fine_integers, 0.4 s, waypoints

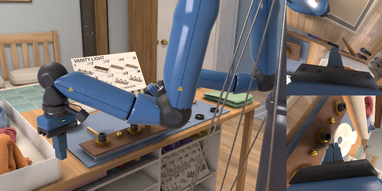R 428 1 916, 55 46 -70, 53 45 71, 5. L 369 420 930, 0 0 -100, 0 100 0, 0. Base. Camera -226 811 1319, 58 -75 -31, -79 -61 0
42833,135,91620,11053,23838,10019,529,36949,42027,92975,16,-31393,-21,0,0,0,0

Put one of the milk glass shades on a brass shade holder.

39813,1057,92670,11028,23857,10104,0,36973,42023,92966,16,-31394,-25,0,12,11,3
